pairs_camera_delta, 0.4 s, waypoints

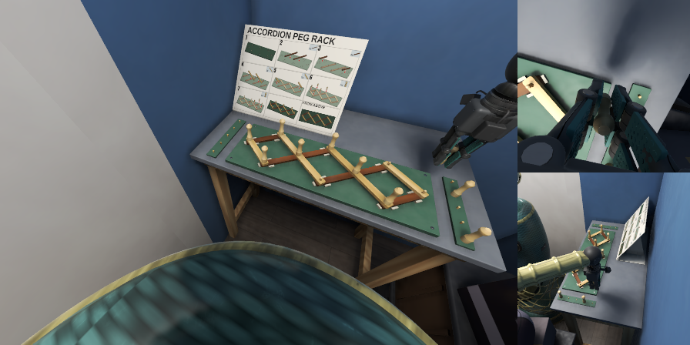R 500 -43 503, 0 64 77, 91 32 -27, 14. Base. Camera 435, 0 -64 -77

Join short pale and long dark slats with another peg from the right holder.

position x=-87 y=-12 z=+17 rotation rx=+0.0 ry=-0.1 rz=+0.4 grip=-14 | base forward=+0 left=+0 turn_left=+0.0
